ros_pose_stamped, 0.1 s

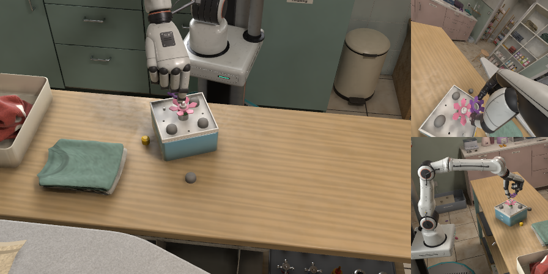R 641 101 201, 0 0 -100, 82 57 0, 24, tips 21 34 176, 21 96 178, 9 64 90, -14 60 80, -31 59 73. Camera 1607 500 1087, -66 -22 -72, -32 95 1
pose: {position: {x: 0.6406, y: 0.1010, z: 0.2006}, orientation: {x: -0.463, y: -0.887, z: 0.000, w: 0.000}}
gripper: {position: 0.0244}
thumb: {thumb_x: 0.0210, thumb_y: 0.0341, thumb_z: 0.1763}
index: {index_x: 0.0212, index_y: 0.0960, index_z: 0.1775}
middle: {middle_x: 0.0095, middle_y: 0.0636, middle_z: 0.0897}
ring: {ring_x: -0.0144, ring_y: 0.0597, ring_z: 0.0805}
little: {little_x: -0.0308, little_y: 0.0591, little_z: 0.0729}

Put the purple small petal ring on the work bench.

pose: {position: {x: 0.6727, y: 0.0828, z: 0.1847}, orientation: {x: -0.463, y: -0.887, z: 0.001, w: 0.001}}
gripper: {position: 0.0095}
thumb: {thumb_x: 0.0221, thumb_y: 0.0434, thumb_z: 0.1744}
index: {index_x: 0.0224, index_y: 0.0871, index_z: 0.1757}
middle: {middle_x: 0.0095, middle_y: 0.0645, middle_z: 0.0887}
ring: {ring_x: -0.0146, ring_y: 0.0609, ring_z: 0.0794}
little: {little_x: -0.0302, little_y: 0.0591, little_z: 0.0727}
